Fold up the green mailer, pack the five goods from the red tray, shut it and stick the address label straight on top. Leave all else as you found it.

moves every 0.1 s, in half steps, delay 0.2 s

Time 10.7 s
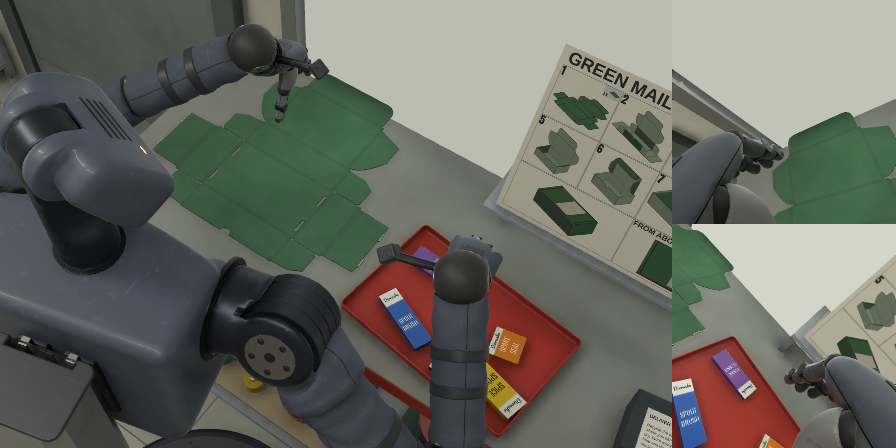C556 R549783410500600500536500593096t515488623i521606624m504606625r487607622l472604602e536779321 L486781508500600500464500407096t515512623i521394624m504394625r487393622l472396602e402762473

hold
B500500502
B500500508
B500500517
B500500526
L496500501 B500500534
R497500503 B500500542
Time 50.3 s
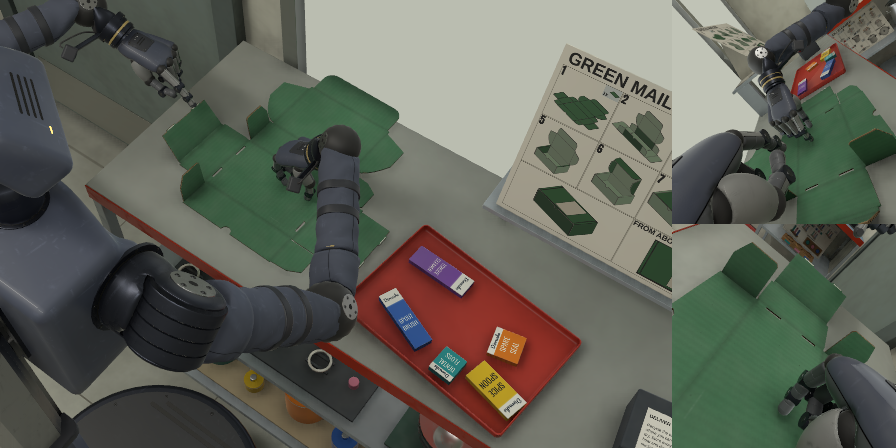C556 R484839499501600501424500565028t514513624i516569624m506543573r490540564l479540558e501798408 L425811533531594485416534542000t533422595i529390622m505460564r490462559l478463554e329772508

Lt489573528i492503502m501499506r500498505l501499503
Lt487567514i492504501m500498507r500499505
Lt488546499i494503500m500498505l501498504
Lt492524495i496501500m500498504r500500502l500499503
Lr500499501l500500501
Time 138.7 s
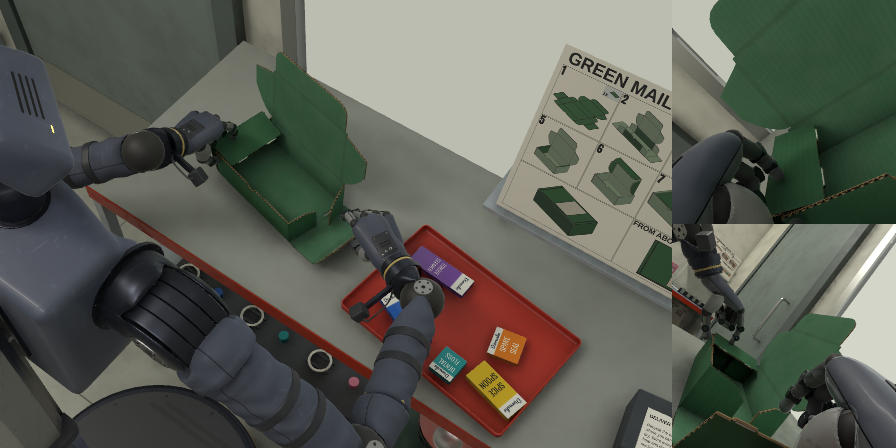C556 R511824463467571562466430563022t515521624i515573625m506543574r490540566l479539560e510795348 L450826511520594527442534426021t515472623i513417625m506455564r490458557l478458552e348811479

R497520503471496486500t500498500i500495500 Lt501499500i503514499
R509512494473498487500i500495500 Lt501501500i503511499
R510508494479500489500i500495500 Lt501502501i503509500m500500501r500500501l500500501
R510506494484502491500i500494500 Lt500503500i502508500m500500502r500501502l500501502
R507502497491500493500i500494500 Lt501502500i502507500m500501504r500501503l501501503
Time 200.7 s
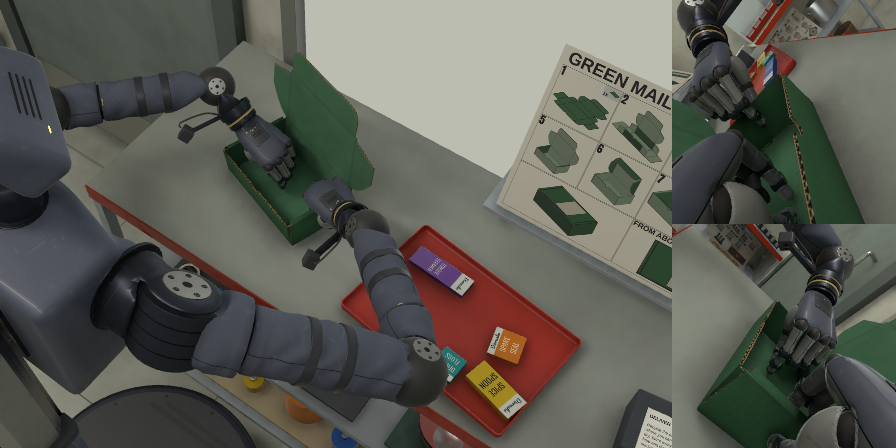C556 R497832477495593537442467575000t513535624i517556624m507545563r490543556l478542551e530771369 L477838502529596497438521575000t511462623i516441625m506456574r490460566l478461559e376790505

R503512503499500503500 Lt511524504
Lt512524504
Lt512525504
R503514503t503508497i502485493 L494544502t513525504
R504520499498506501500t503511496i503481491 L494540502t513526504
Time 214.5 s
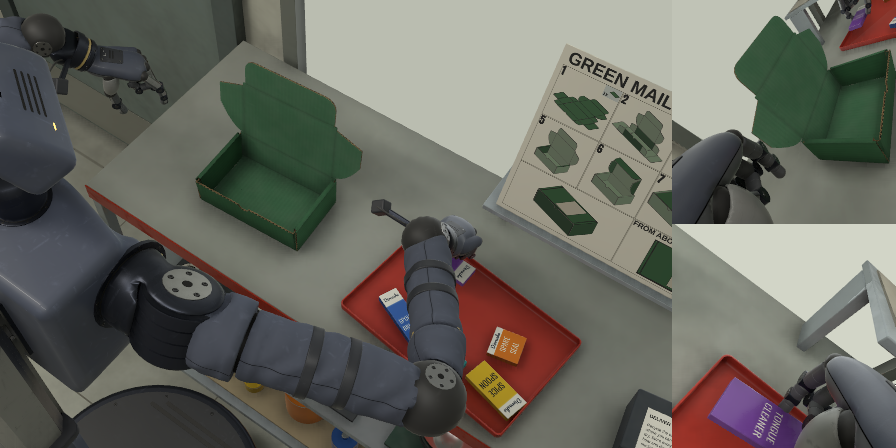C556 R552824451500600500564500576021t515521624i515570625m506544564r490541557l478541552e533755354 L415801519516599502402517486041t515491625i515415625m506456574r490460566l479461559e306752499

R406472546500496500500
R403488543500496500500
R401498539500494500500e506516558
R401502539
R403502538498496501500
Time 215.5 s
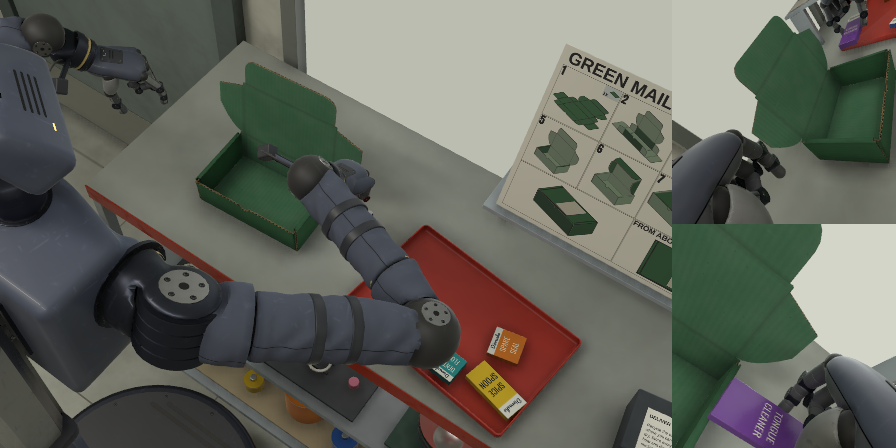C556 R504812471500600500558500582022t515521624i515570625m506545563r490542556l478542551e533762381 L415801519516599502402517486041t515491625i515415625m506456574r490460566l479461559e306752499

R415508568500494500500e462522601
R425512566500494500500e460520589
R456508541e472512554
R484504513
hold
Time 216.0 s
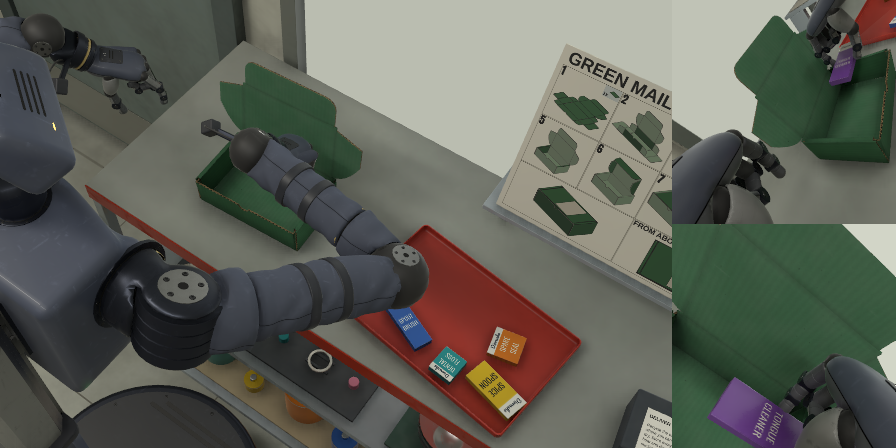C556 R481814487500600499554501584022t515521624i515570625m506545563r490542556l478542551e524768407 L415801519516599502402517485041t515491625i515415625m506456574r490460566l479461559e306752499

R503500497
hold
hold
hold
hold
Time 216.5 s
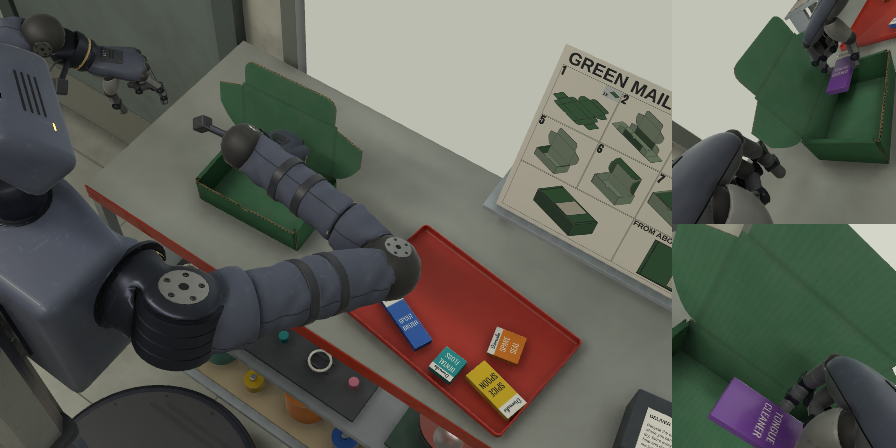C556 R479814488500600500554500584022t515521624i515570625m506545563r490542556l478542551e523768409 L415801519516599502402517486041t515491625i515415625m506456574r490460566l479461559e306752499

R502500499
hold
hold
hold
R500526500
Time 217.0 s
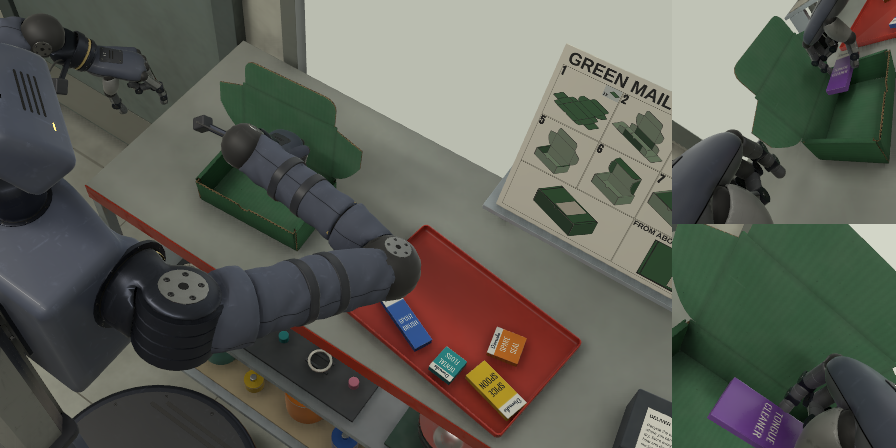C556 R479814488500600500554500584022t515521624i515570625m506545563r490542556l478542551e523768409 L415801519516599502402517486041t515491625i515415625m506456574r490460566l479461559e306752499

R499552498
R497564499 L500500500
R498564501e491524495
R500564500
R500562500
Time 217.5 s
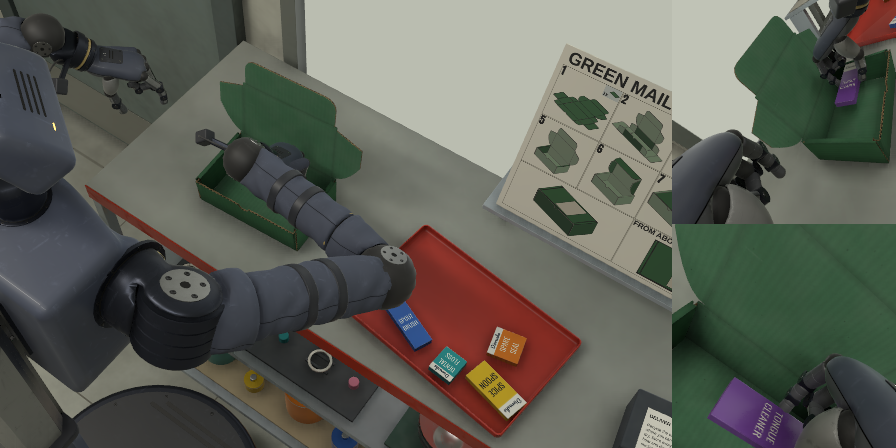C556 R478825488499600500554501584022t515521624i515570625m506545563r490542556l478542551e521773408 L415801519516599502402517486041t515491625i515415625m506456574r490460566l479461559e306752499

R499548498
R500530500
R500514500
R500504500t501510498i501490498r500501500
Rt500503500i500496500r500501500
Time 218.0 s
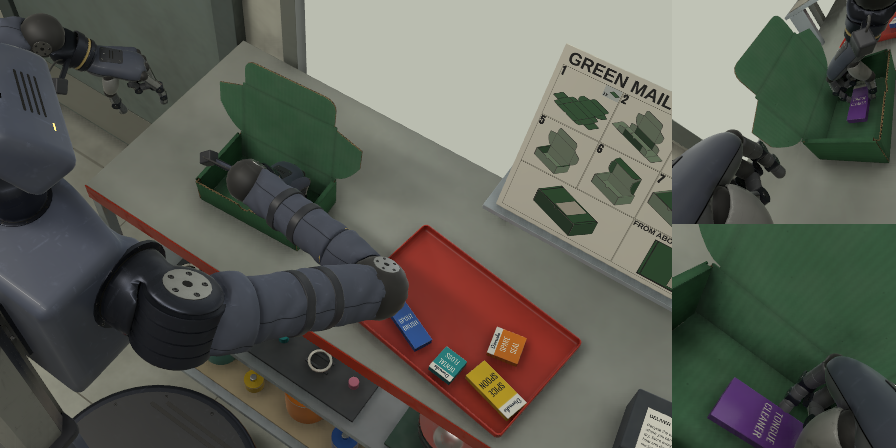C556 R479838488500600500554501584022t515521624i515570625m506545563r490542556l478542551e519779407 L415801519516599502402517486041t515491625i515415625m506456574r490460566l479461559e306752499

R502500499t500499500i500501500r500499500
Rt500498500i500502500r500499500
Rt500497500i500503500
Rt500496500i500504500
Rt500493500i500508500m500499505r500500503l500499504
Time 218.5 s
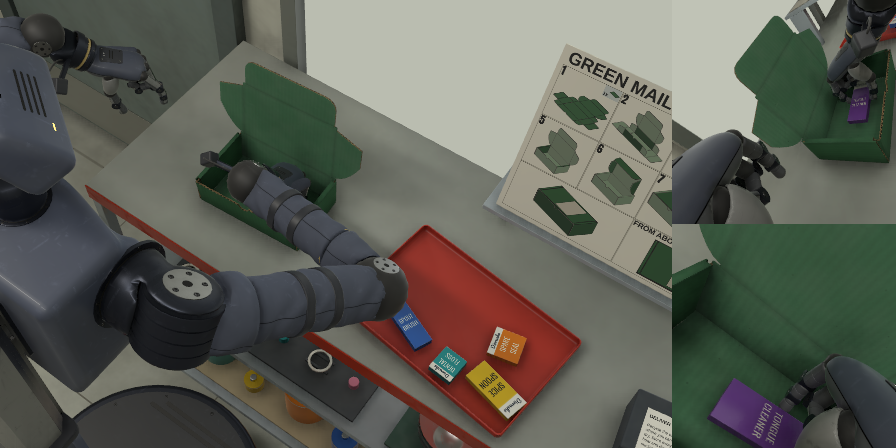C556 R479838488500600500554500584025t515519624i515573626m506545563r490542556l478542551e519779406 L415801519516599502402517486041t515491625i515415625m506456574r490460566l479461559e306752499

Rt500495500m500499506r500499504l500499503
Rm500500506r500499507l501498506
Rm500500506l500499503
Rm500500505r500499504l500500503
Rm500499504r500500502l500500502
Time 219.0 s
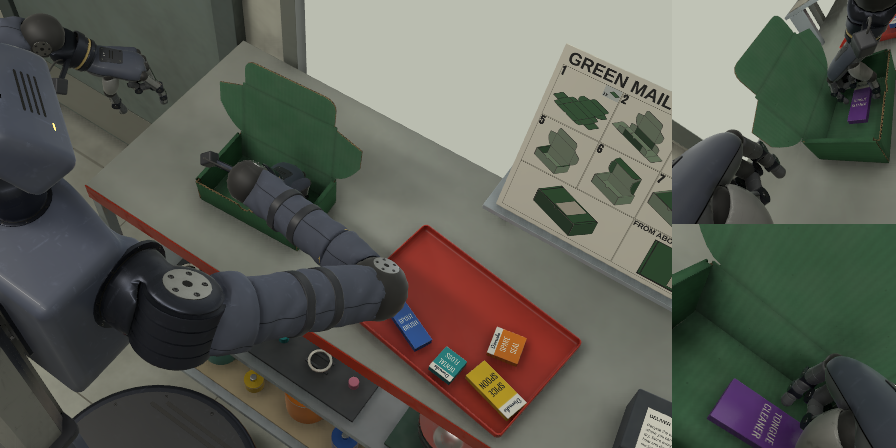C556 R479838488500600500554500584035t515512624i515581626m506544569r490541562l479540556e519779406 L415801519516599502402517486041t515491625i515415625m506456574r490460566l479461559e306752499

Rr500500502
hold
Rl501500501
R500498500
R500488500
R500472500
R501446502e512472508
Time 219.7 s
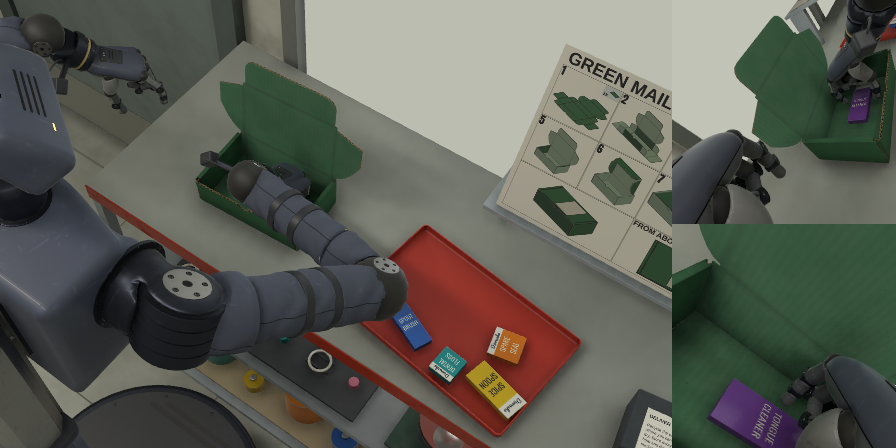C556 R479838488500600500554500584035t515512624i515581626m506543574r490541566l479539559e519779406 L415801519516599502402517486041t515491625i515415625m506456574r490460566l479461559e306752499

R502424499e515462511
R508412493500504500500e517460506
R519414482500508500500t500499500i500501500e519462495
R541436456500512500500e530468460
R562466428498514501500i500501500e537476425
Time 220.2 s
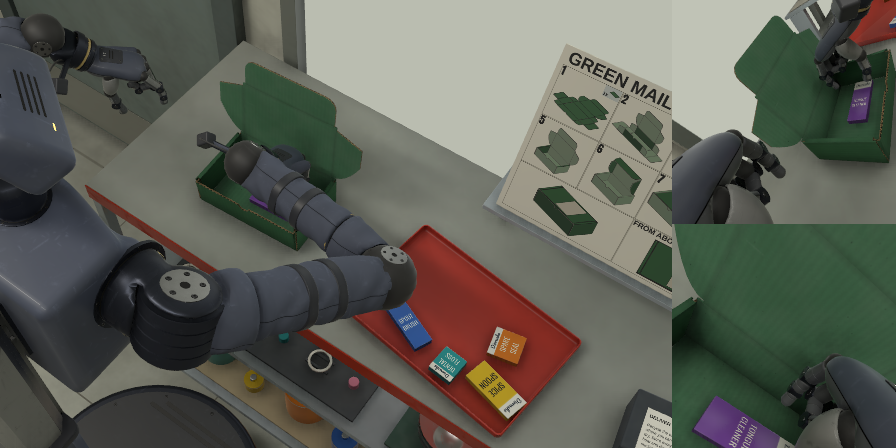C556 R479822488500600500555500584035t515512624i515581626m506543574r490541566l479539559e522772408 L415801519517599502402517486041t515491625i515415625m506456574r490460566l479461559e306752499

R573484413498516501500i500501500e538478405
R574490410500516500500t500499500i500501500
R571496412500516500500i500501500
R567500413498518501500t500499500i500501500
R568504417497518499500i500501500
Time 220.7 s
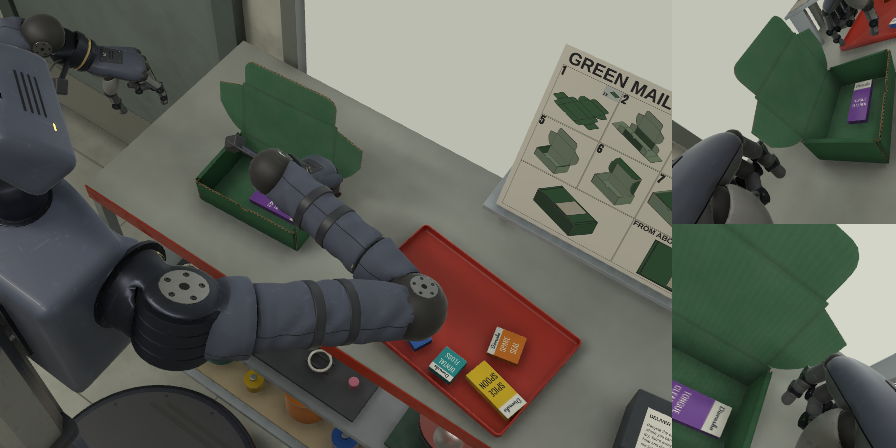C556 R495812470500600500565500576037t515511624i515582626m506543574r490541566l479539559e531765388 L415801519517599502402517486041t515491625i515415625m506456574r490460566l479461559e306752499

R572504420499518498500t500499500i500501500e502466400
R574504421500518500500i500501500e496460398
R574504421500518500500t500498500i500502500e489460401
R575510419498518501500i500501500
R575518419500518500500i500501500
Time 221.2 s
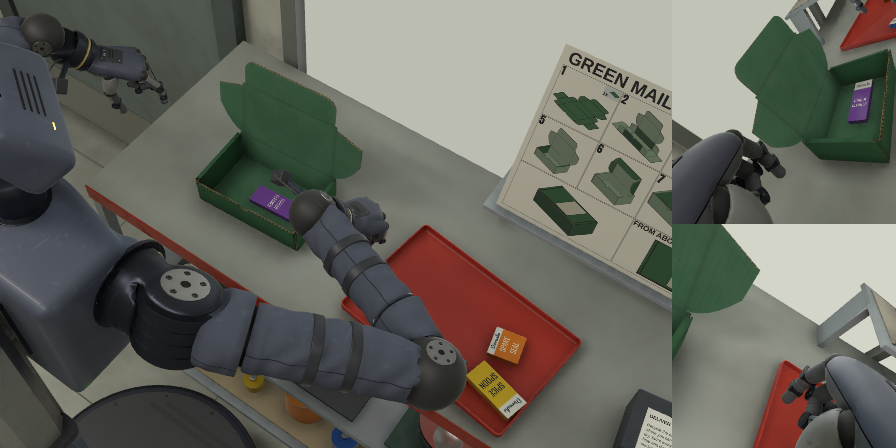C556 R515813449500600500577500564038t515510624i515584625m506543574r490541566l479539559e534757360 L415801519517599502402517486041t515491625i515415625m506456574r490460566l479461559e306752499

R572534422500518500500
R564544428500516500500
R538532455
R513512484
hold
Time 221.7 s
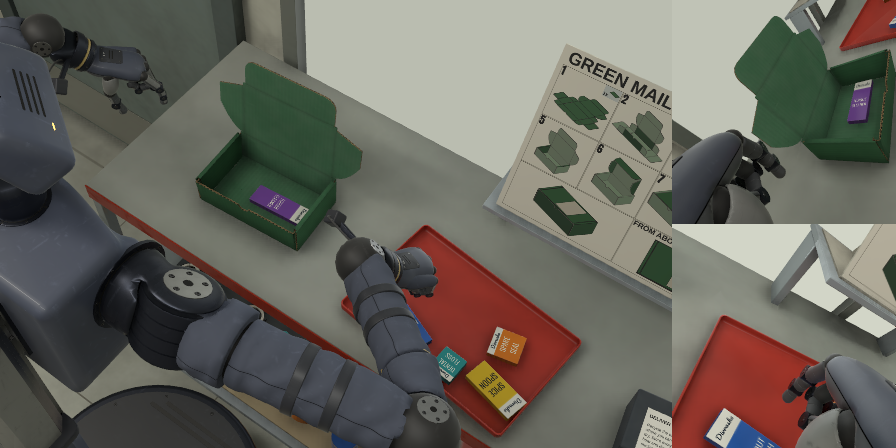C556 R534820428499600500586500551040t515509624i515585625m506543574r490541566l479539559e528748338 L415801519517599502402517486041t515491625i515415625m506456574r490460566l479461559e306752499

hold
hold
hold
R496524501t500503500i500498500
R493548505t500508500i500493500m500500498r500500499l500500499
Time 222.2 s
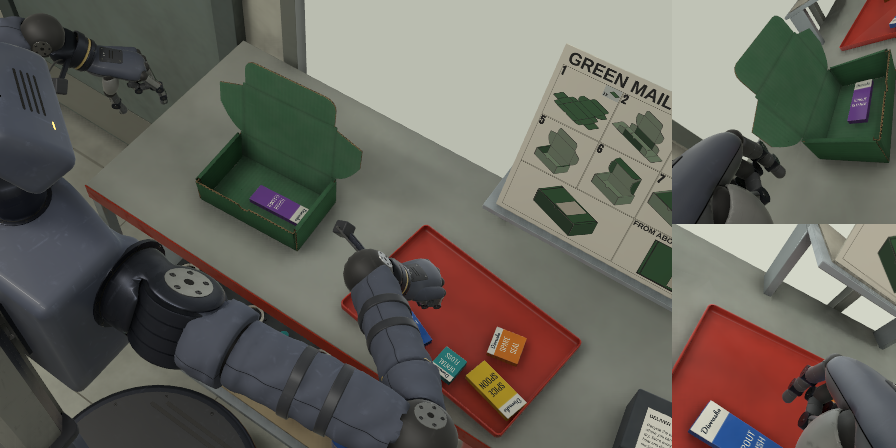C556 R536821426500600500587500550040t515509624i515585626m506543574r490541566l479540559e527748337 L415801519516599502402517486041t515491625i515415625m506456574r490460566l479461559e306752499

R493560505t500503500i500498500m500500501r499500500l500500501
R496558506t500499500m500500501r500500501
R498548501r500500501
R499534498
R499516498i500501500
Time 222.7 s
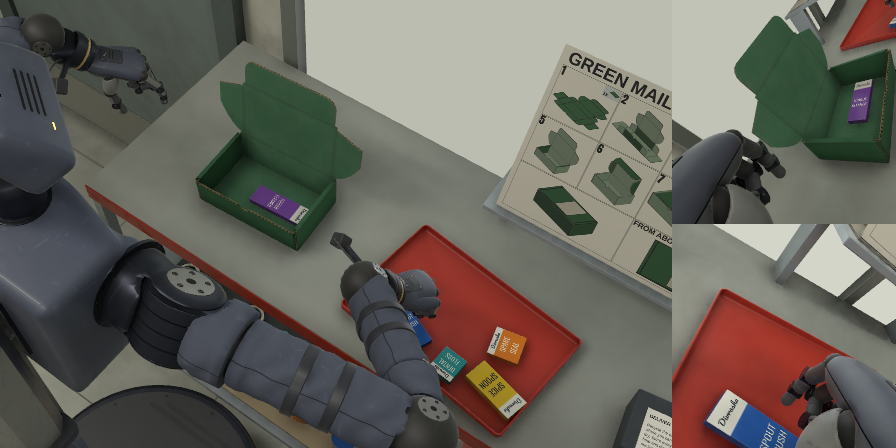C556 R535833427499600500587500550035t515513624i515582626m506543574r490540566l479539559e528753341 L415801519516599502402517486041t515491625i515415625m506456574r490460566l479461559e306752499

R498504501
hold
R500500500t500505500i500496500
Rt500512500i500488500
Rt500512500
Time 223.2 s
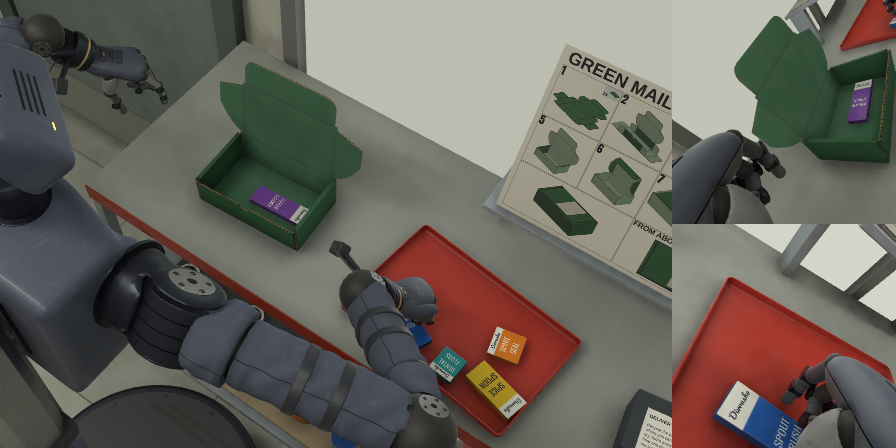C556 R535837427500600500587500550038t515510624i515583625m506543574r490541566l479539560e529755342 L415801519516599502402517486041t515491625i515415625m506456574r490460566l479461559e306752499

Rt500510500i500487500
Rt500509500i500494500
Rt500502500i500498500
Rt501503499i501494498m500500499r500500499l500500499
Rt501508498i502488497m500500497r500500497l500500497
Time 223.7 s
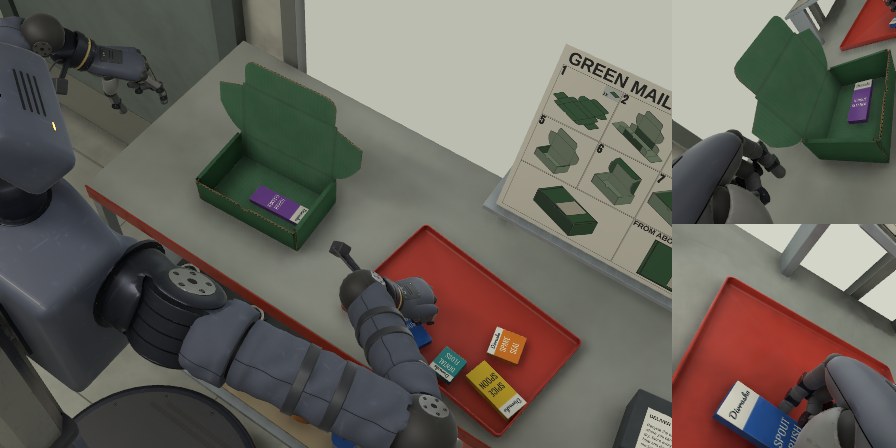C556 R535837427500600500587500550019t515523625i515571626m506543574r490541566l479539560e529755342 L415801519516599502402517486041t515491625i515415625m506456574r490460566l479461559e306752499

Rt501512497i502485496
Rt501513497i502487497m500500497r500500497l501500497
Rt501515497i501486497m500500497r500500497l501501498
Rm500500497r500500497l501501498
Rm500500497r500500497l500500498
Rm500500497r500500497l500500498
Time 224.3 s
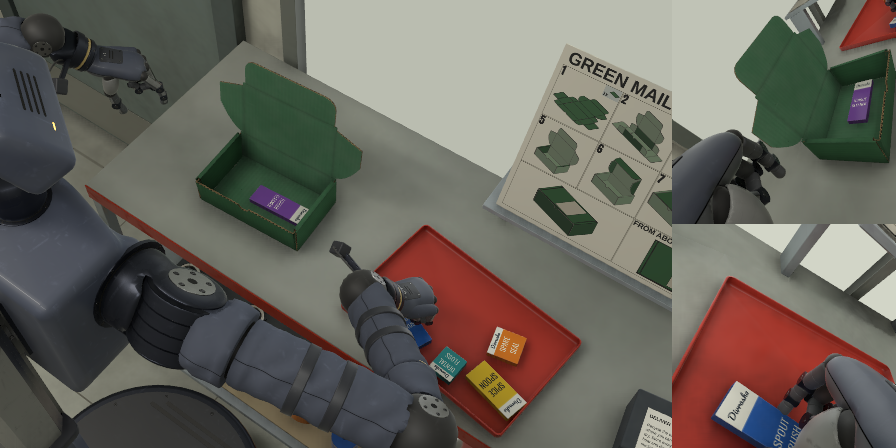C556 R535837427500600500587500550018t515523624i516569625m506543570r490540562l479540556e529755342 L415801519516599502402517486041t515491625i515415625m506456574r490460566l479461559e306752499

hold
R500492500m500500497r500501497l500501498
R500456500
R496416501
R483400511500496500500m500501498r499501499l500501498
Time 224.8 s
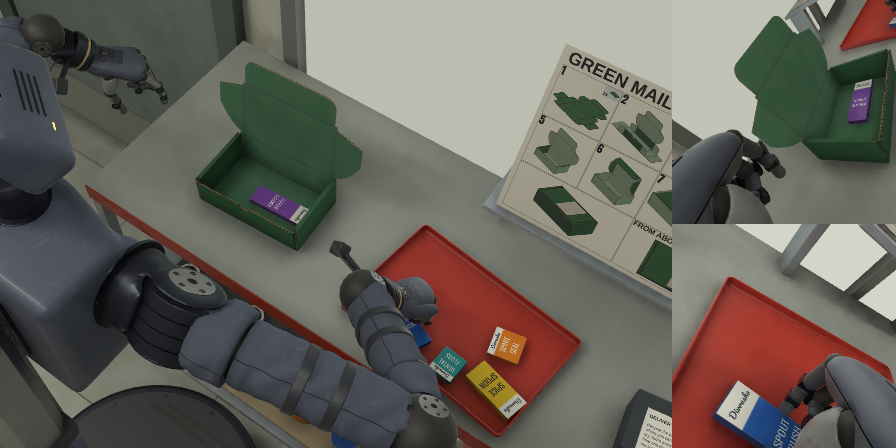C556 R535837427499600500587500550018t515523624i514569626m507543566r490541558l479541553e528755342 L415801519516599502402517486041t515491625i515415625m506456574r490460566l479461559e306752499

R470408527500492500500
R457430549498488501500e517500532
R445452567498486501500i503485496m500501499r500501499e525518563
R439476580500484500500e525534585
R434494584500484500500e523538596
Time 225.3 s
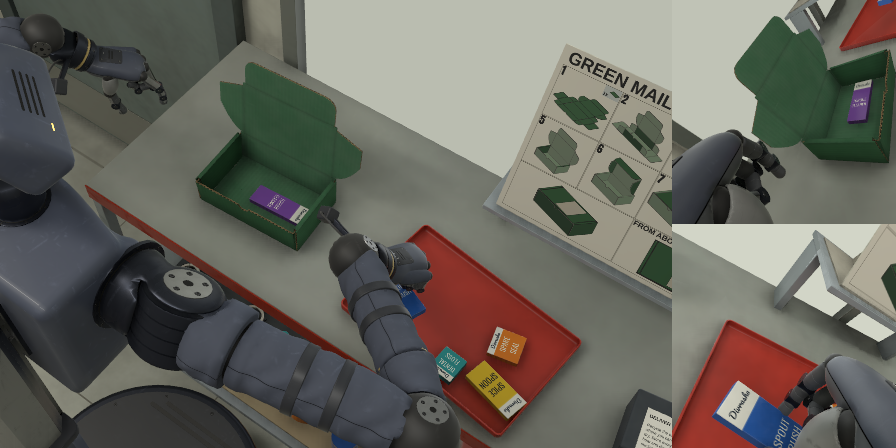C556 R529815432500600500584500554019t515523624i514569626m507544563r490542556l478542551e529750342 L415801519517599503402517486041t515491625i515415625m506456574r490460566l479461559e306752499

R434500584500482500500
R436498583500482500500
R432498583500482500500
R427498582500484500500
R426498581502484499500e490522605
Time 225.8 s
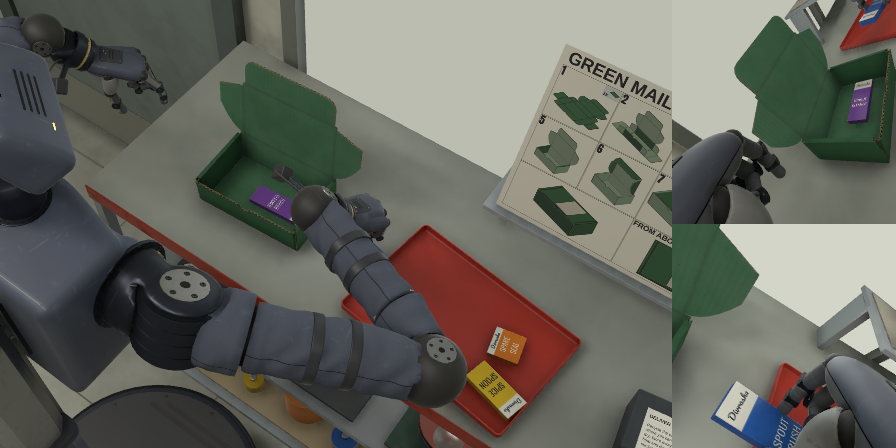C556 R511812454500600499574501567019t515523624i516568626m507545562r490543556l478542550e534759367 L415801519516599503402517486041t515491625i515415625m506456574r490460566l479461559e306752499

R428498580502482499500e485516598
R431506577500482500500e478516592
R431512577501482502500e471518589
R429512577501482502500e465518587
R432510572502484499500e463514581
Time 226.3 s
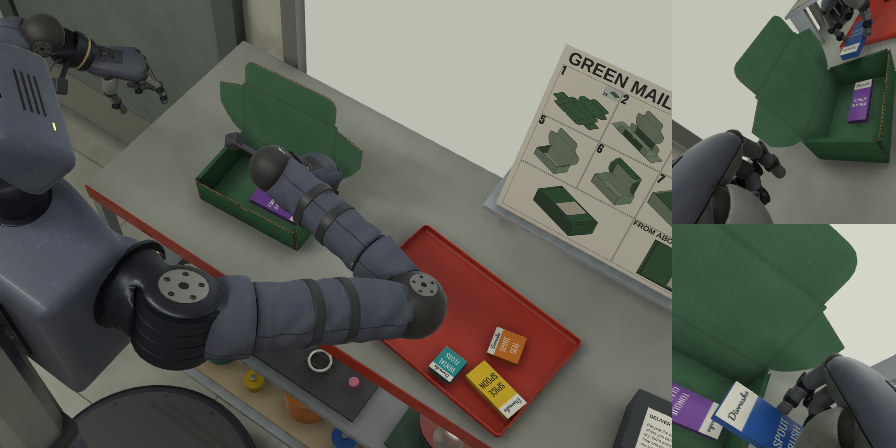C556 R492812475500600499563500578019t515523624i516568626m507545562r490543556l478542550e530765394 L415801519516599502402517486041t515491625i515415625m506456574r490460566l479461559e306752499

R457504545502490499500
R484500515
hold
hold
hold
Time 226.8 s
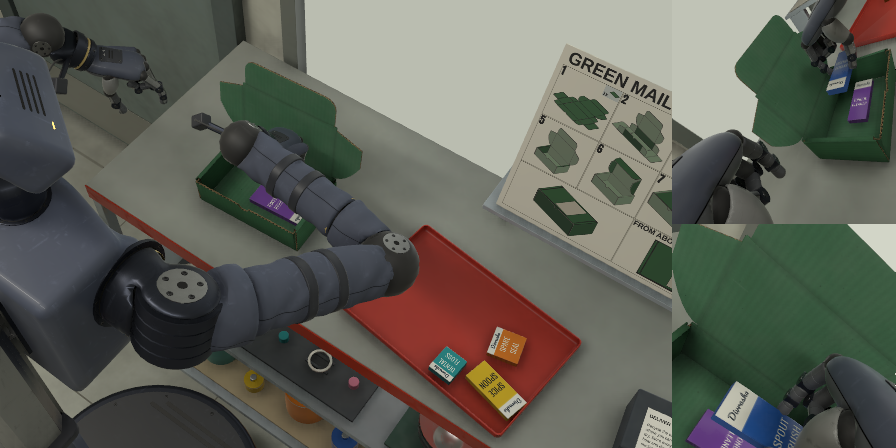C556 R478814489500600500553500584019t515523624i516568626m507545562r490543556l478542550e523768410 L415801519517599502402517486041t515491625i515415625m506456574r490460566l479461559e306752499

hold
R502532499
R503566497
R502580495
R500572496
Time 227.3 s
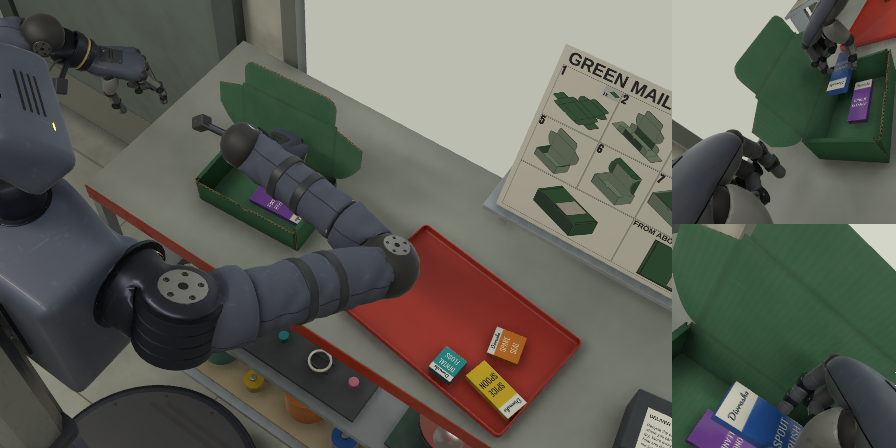C556 R478816489500600500554500584019t515523624i516568626m507545562r490543556l478542550e522769410 L415801519517599502402517486041t515491625i515415625m506456574r490460566l479461559e306752499

R499552498e491518495
R500530500
R501514502
R500508500t501511498i501489498
Rt500504499i500496499
